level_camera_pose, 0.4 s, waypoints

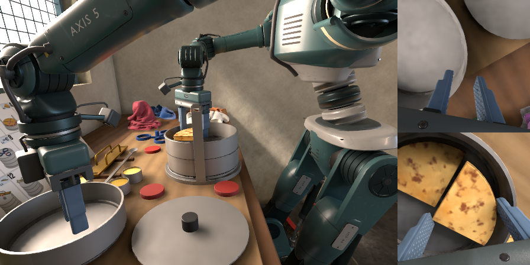R -28 185 670, -4 100 5, -66 -7 75, 87. L -195 202 291, 0 100 0, 66 0 -75, 30. Base. Camera 306, -2 28 96, 100 6 0
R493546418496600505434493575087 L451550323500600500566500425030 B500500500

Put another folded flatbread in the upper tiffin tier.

R492549418495600505434493575077
